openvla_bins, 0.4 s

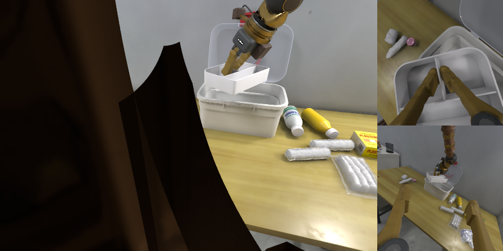R 214 -31 48, -19 -39 90, 98 -16 13, 100. L 111 -149 544, -36 50 79, 75 -36 56, 1. Head 60 32. Camera 345, -2 -85 -53

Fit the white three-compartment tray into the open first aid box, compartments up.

128 128 128 128 128 128 255 126 122 139 129 99 110 0 128 128
